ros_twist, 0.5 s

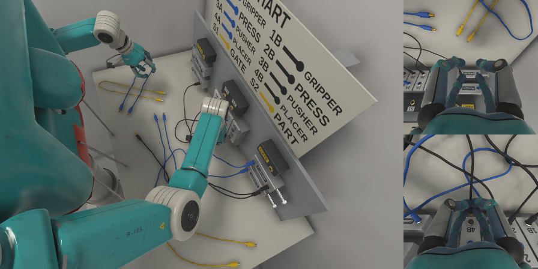R 469 -65 82, 14 -2 -99, 70 71 9, 7, tips 0 -7 121, 8 0 122, 0 13 124, -13 0 124. L 333 280 162, 43 -1 -90, -64 70 -31, 31, tips 0 22 123, 22 0 123, 0 -22 123, -22 0 123. Base. Camera 237 -331 764, 26 40 -88, 91 -40 9

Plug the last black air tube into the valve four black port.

right_twist: {linear: {x: 0.029, y: 0.001, z: 0.001}, angular: {x: 0.02, y: 0.01, z: -0.02}}
right_gripper: {position: 0.000}
right_thumb: {thumb_x: 0.000, thumb_y: 0.000, thumb_z: 0.000}
right_index: {index_x: 0.000, index_y: 0.000, index_z: 0.000}
right_middle: {middle_x: 0.000, middle_y: 0.000, middle_z: 0.000}
right_ring: {ring_x: 0.000, ring_y: 0.000, ring_z: 0.000}
left_twist: {linear: {x: 0.000, y: 0.000, z: 0.000}, angular: {x: 0.00, y: 0.00, z: 0.00}}
left_gripper: {position: 0.031}
left_thumb: {thumb_x: 0.000, thumb_y: 0.000, thumb_z: 0.000}
left_index: {index_x: 0.000, index_y: 0.000, index_z: 0.000}
left_middle: {middle_x: 0.000, middle_y: 0.000, middle_z: 0.000}
left_ring: {ring_x: 0.000, ring_y: 0.000, ring_z: 0.000}
cmd_vel: {linear: {x: 0.000, y: 0.000}, angular: {z: 0.000}}
